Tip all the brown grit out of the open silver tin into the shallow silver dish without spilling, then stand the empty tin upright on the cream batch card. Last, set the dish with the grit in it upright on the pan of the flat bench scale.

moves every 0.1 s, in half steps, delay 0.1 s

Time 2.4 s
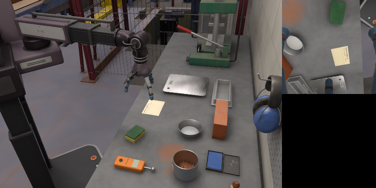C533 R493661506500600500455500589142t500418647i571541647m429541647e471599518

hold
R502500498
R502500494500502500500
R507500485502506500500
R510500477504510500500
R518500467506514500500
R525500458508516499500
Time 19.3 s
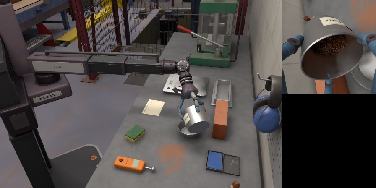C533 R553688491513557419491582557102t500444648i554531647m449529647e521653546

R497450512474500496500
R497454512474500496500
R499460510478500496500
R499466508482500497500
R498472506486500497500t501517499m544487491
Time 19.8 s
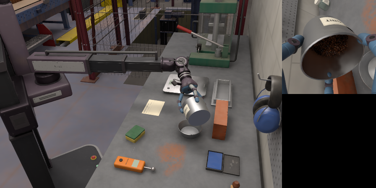C533 R553679493514542410494591541102t500444647i554531647m449529647e519653553

R498480504490500499500
hold
R500492502t501516499i454483492
Rt501516499
Rt501516499
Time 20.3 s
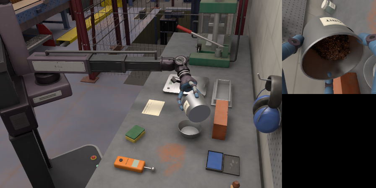C533 R552675494515536408494593536102t500444648i554531647m449530647e519653554

Rt501516499
Rt501516499
Rt501516499
R500504500t501516499i454484492
R500516500t501516499e500516500
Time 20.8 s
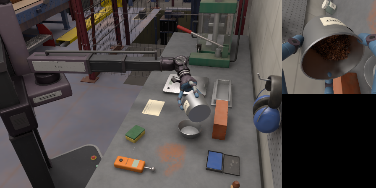C533 R553675494515536408494593535102t500444648i554531647m449530647e519653555

R500534500t501516499e500534500
R498552500t501516499e500548498
R498566500t501515499e500558498
R498572500t501515499e500560498
R500570500t501515499e500562498
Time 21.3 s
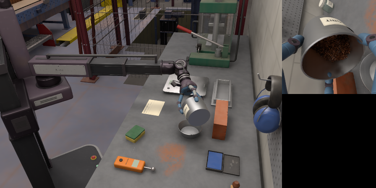C533 R552682494515537408494593536102t500444648i554531647m449530647e519660554

R500568500t501515499e500562500
R500566500t501515499i453484491e500562500
R500564500t501515499e500562500
R500564500t501515499e500562500
R500556502t501515499e500562502
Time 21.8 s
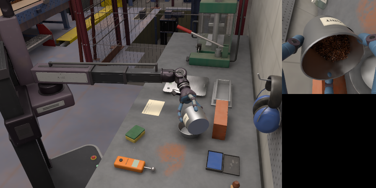C533 R552695494514538408494593537102t500444648i554531647m449530647e519672554

R500544502t501515499e498552504
Rt501515499
Rt501514499m545488490
Rt501514499
Rt501514499
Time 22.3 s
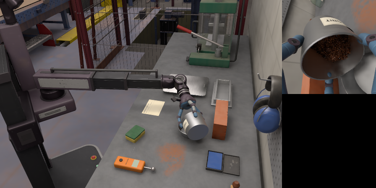C533 R553704494515536408494593536102t500444648i554531647m449530647e519681554

Rt501514499i453485491
Rt501514499
Rt501514499
Rt501514499
R500496500498500500500t501514499
R500492502496500498500t501514499
R500488504494500498500t501514499
R500482506492500499500t501513499
R500478506488500499500t501513499
R499472508486500497500t501513499
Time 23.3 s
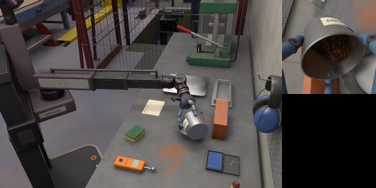C533 R553702494515534407495594533102t500444647i554531647m449530647e519681555

R499468510484500497500t501513499
R499466512482500497500t501513499
R499466512482500497500t501513499
R499468512484500497500t501513499
R497470510484500497500t501513499
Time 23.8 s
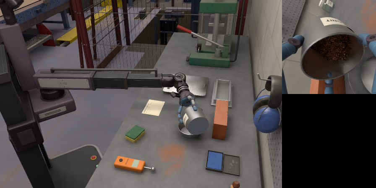C533 R553696496515524404496597524102t500444647i554531647m449530647e519681558

R499474508486500497500t501513499
R498480504t502513499
R500484504494500498500t502513499i452485491
R500490502496500500500t502513499
Rt502513499
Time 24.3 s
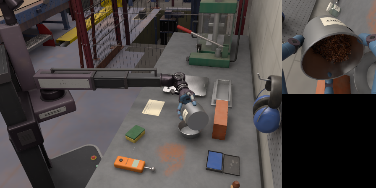C533 R552692497516516403498599516102t500444647i554531647m449530647e518682560

Rt502513499
Rt502513499
Rt502513499i452485491
Rt502513499
Rt502513499
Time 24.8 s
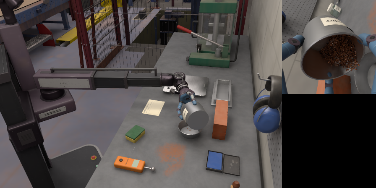C533 R552691497515516403497599516102t500444647i554532647m449530647e518681561

R500506500t502512499e500508500
R500522500t502512499e500524500
R500542500t502512499e500542500
R500556500t502512499e500554500
R500564500t502512500m545487491e500560500
